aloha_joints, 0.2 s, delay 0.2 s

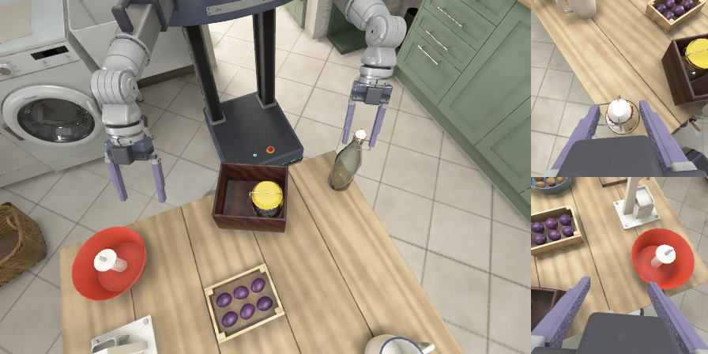R joints 24 76 102 0 -57 0, 695 -464 232, 49 -23 -84, -42 -91 0, 80. L joints -3 95 95 17 -61 -32, 750 68 232, 47 -28 -84, -52 -86 0, 54. Torso joints 743. Camera 1039 -286 785, -45 16 -88, 37 93 -2
[-0.059, 0.095, 0.095, 0.290, -1.066, -0.562, 0.68, 0.428, 0.076, 0.102, -0.002, -0.994, 0.001, 1.00, 0.743]

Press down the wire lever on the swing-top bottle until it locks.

[-0.089, 0.109, 0.109, 0.196, -1.185, -0.495, 0.68, 0.428, 0.076, 0.102, -0.002, -0.995, 0.001, 1.00, 0.743]
